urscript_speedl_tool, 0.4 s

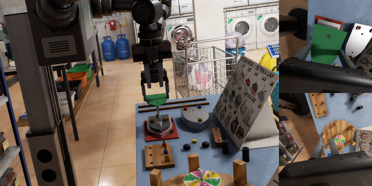R 16 252 944, -1 100 -1, 100 1 1, 25. L 22 435 1389, 0 100 0, 100 0 0, 89. Base. Camera 582, -3 28 96, 99 12 0

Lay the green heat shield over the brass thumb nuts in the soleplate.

speedl(in_tool([0.000, 0.000, 0.000, 0.00, 0.00, 0.00]), a=5) # right
rq_move(197) # right
speedl(in_tool([-0.001, 0.001, 0.014, 0.00, 0.00, 0.00]), a=5) # left
rq_move(74) # left
set_base([0.000, 0.000, 0.000])
